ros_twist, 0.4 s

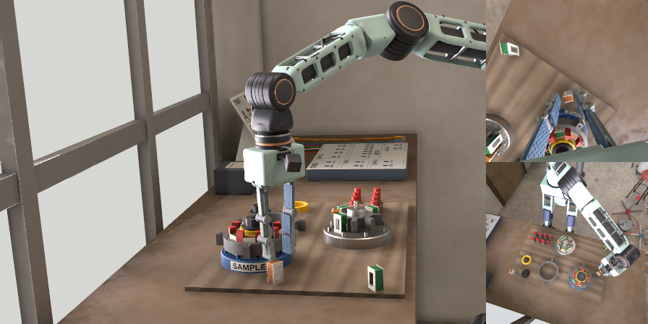R 538 451 85, 0 0 -100, 63 77 0, 34. Base. Camera 272 1652 495, 26 -95 -20, -97 -25 -6

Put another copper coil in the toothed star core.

twist: {linear: {x: 0.001, y: 0.000, z: -0.062}, angular: {x: 0.00, y: 0.00, z: 0.00}}
gripper: {position: 0.034}
cmd_vel: {linear: {x: 0.000, y: 0.000}, angular: {z: 0.000}}
